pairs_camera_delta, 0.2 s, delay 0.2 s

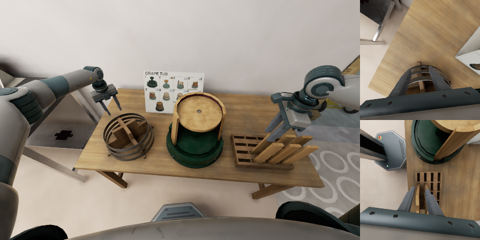R 377 60 565, -2 62 78, 24 -76 61, 36. L -419 -60 862, 3 65 76, 79 -48 38, 60. Base. Head -5 52. Camera 786, 0 -62 -79

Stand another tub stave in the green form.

R: position x=+60 y=+42 z=+24 rotation rx=+0.7 ry=-4.8 rz=-7.8 | L: position x=+0 y=+0 z=+0 | base forward=+0 left=+0 turn_left=+0.0
